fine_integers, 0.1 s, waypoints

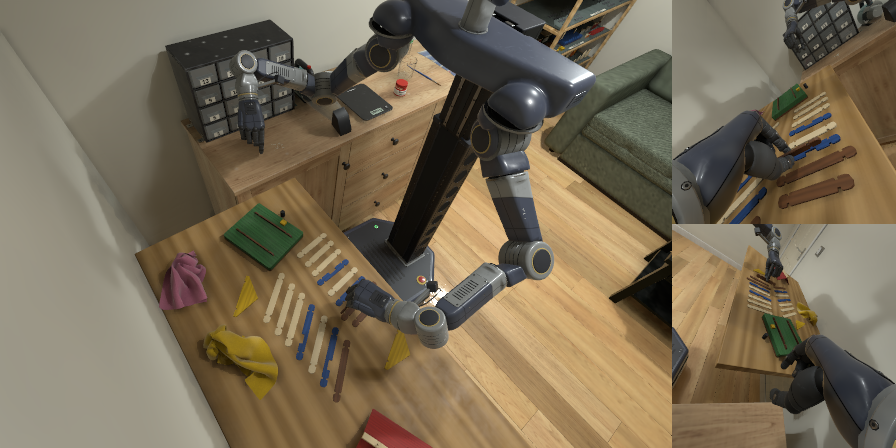R 465 -299 132, 5 15 -99, 34 93 16, 21, tips 15 22 124, 15 72 126, 6 43 74, -10 40 66, -21 39 60. L 472 259 50, 12 -39 -91, -33 85 -41, 0, tips 15 -37 124, 16 -52 126, 6 -44 71, -10 -40 63, -21 -39 57. Base. Camera 777 496 904, -37 -44 -82, -83 55 8
46484,-29905,13242,5433,30589,2458,2101,1532,2173,12441,1522,7201,12589,639,4348,7411,-1015,4016,6620,-2117,3866,5960,47196,25865,5037,-5400,29781,-6400,0,1511,-3683,12436,1640,-5249,12587,643,-4358,7080,-993,-4039,6326,-2137,-3911,5728,0,0,0

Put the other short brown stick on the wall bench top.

46519,-29999,13231,5304,30595,2504,2076,1540,2177,12442,1513,7211,12586,635,4342,7414,-1023,3972,6618,-2087,3869,5965,45005,32248,2730,-5144,29713,-7195,0,1496,-4157,12472,1659,-4856,12517,641,-4357,7069,-993,-4039,6226,-2114,-3908,5776,46,-1,-1
